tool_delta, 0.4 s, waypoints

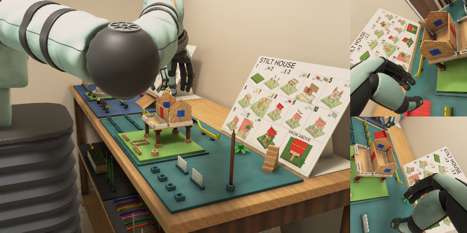R 11 160 785, 0 100 1, 48 -1 88, 40, tips 13 13 104, 18 66 105, 3 65 106. L -59 228 1145, 7 100 -3, -91 8 41, 22, tips 13 -22 104, 18 -57 105, 4 -57 105. Base. Camera 388, 0 28 96, 100 0 0

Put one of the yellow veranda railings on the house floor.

R500500500500500500499t500500500i500500500m500500500 L492511547499496444499t500499500i500500500m500500500 B500500500
